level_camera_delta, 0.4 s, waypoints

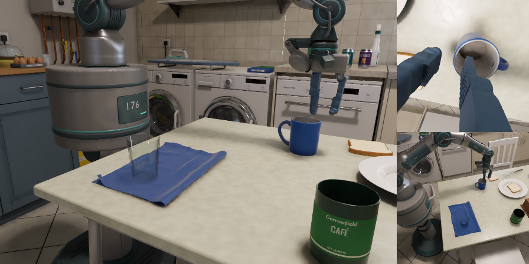R 322 168 799, 0 100 0, -86 0 51, 32. Camera 294, 0 28 96, 100 -1 0

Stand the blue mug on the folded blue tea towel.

R499521497500500500498
